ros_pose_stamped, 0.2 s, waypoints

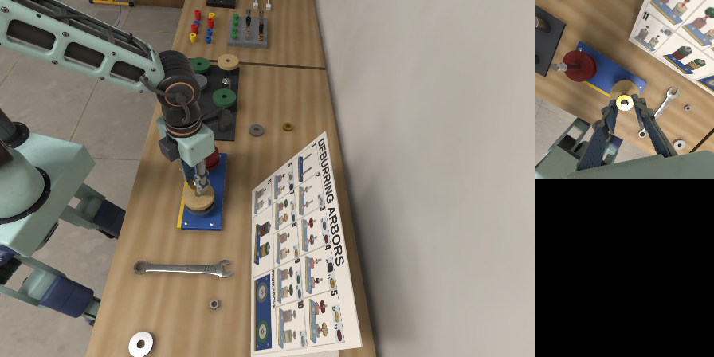R 399 132 157, 0 0 -100, 87 -50 0, 33. Base. Camera 600 -221 758, -6 56 -83, 97 23 9
pose: {position: {x: 0.3990, y: 0.1321, z: 0.1572}, orientation: {x: -0.866, y: -0.500, z: -0.002, w: 0.001}}
gripper: {position: 0.0326}
base: {forward: 0.0000, left: 0.0000, turn_left: 0.000}

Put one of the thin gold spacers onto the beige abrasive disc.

pose: {position: {x: 0.3984, y: 0.1313, z: 0.1322}, orientation: {x: -0.866, y: -0.500, z: -0.003, w: 0.001}}
gripper: {position: 0.0218}
